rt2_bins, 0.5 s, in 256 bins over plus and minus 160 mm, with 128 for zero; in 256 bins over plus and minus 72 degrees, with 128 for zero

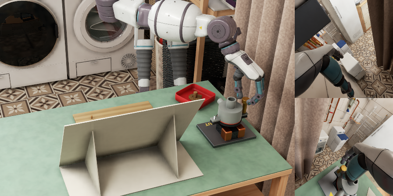R 849 157 144, 1 -1 -100, 75 66 0, 24, tips 19 36 152, 35 81 155, 9 80 153. L 572 776 198, 0 0 -100, -100 0 0, 119, tips 21 13 152, 30 -130 154, 6 -130 154. Camera 2231 -369 1035, -84 11 -53, 12 99 2

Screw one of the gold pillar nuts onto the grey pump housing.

0 129 127 128 127 128 192 199 130 128 129 127 128 128 128 128 129 129 127 128 128 128 128 0 128 128 128 128 128 128 128 128 128
